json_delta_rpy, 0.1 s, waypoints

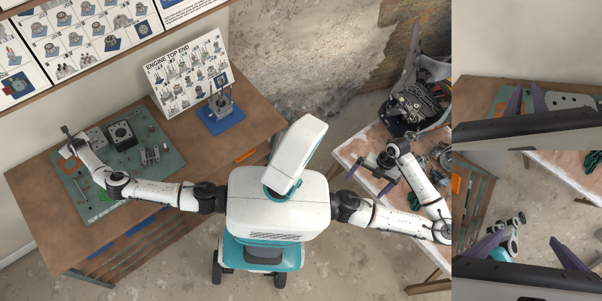R 196 -388 179, -18 10 -98, -50 -87 0, 128. L 377 922 63, 44 60 -67, 81 -59 0, 23. Base. Camera -326 169 1465, 45 1 -89, 6 -100 2

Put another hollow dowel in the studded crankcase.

{"right": {"position": {"x": -0.2, "y": -0.1, "z": -0.3}, "rotation": {"roll": 0.0, "pitch": 0.1, "yaw": -0.5}}, "left": {"position": {"x": -0.2, "y": 2.8, "z": -22.4}, "rotation": {"roll": 0.0, "pitch": 0.1, "yaw": -0.4}}, "base": {"forward": 0.1, "left": 0.1, "turn_left": 0.0}}
